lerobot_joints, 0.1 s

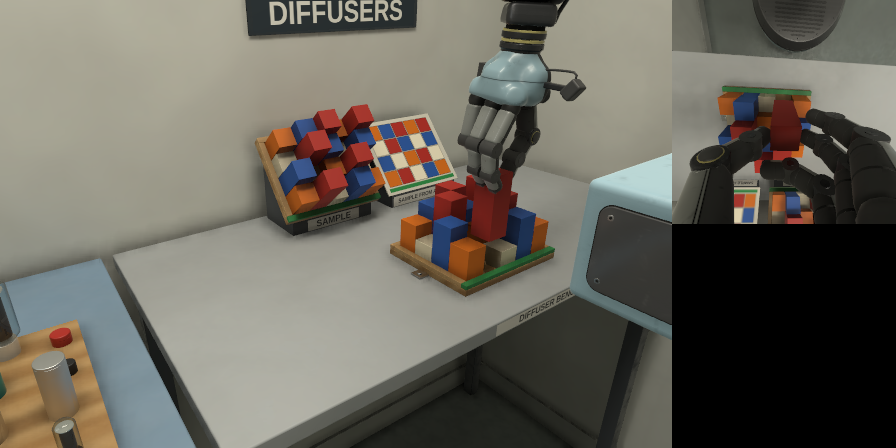R joints 3 23 -14 136 26 20 -131, 504 -105 1051, 7 4 -100, -1 100 4, 35, tips 0 -28 176, 30 37 178, 0 30 179, -30 -17 149. Torso joints 656. Base. Camera 22 512 1286, 77 -50 -40, -55 -83 -2
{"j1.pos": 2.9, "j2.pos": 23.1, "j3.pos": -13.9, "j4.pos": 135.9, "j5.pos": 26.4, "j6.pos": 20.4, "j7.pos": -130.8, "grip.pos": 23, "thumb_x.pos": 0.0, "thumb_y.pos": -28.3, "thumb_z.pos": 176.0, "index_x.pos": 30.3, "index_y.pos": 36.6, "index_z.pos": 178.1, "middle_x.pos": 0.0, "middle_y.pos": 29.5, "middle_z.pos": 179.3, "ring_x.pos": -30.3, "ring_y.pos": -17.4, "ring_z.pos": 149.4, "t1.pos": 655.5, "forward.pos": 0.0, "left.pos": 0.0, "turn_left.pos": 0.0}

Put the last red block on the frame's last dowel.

{"j1.pos": 4.4, "j2.pos": 24.3, "j3.pos": -12.4, "j4.pos": 136.0, "j5.pos": 27.4, "j6.pos": 18.9, "j7.pos": -132.0, "grip.pos": 13, "thumb_x.pos": 0.0, "thumb_y.pos": -18.1, "thumb_z.pos": 172.8, "index_x.pos": 30.3, "index_y.pos": 36.1, "index_z.pos": 177.6, "middle_x.pos": 0.0, "middle_y.pos": 15.6, "middle_z.pos": 175.5, "ring_x.pos": -30.3, "ring_y.pos": -17.6, "ring_z.pos": 148.8, "t1.pos": 655.6, "forward.pos": 0.0, "left.pos": 0.0, "turn_left.pos": 0.0}
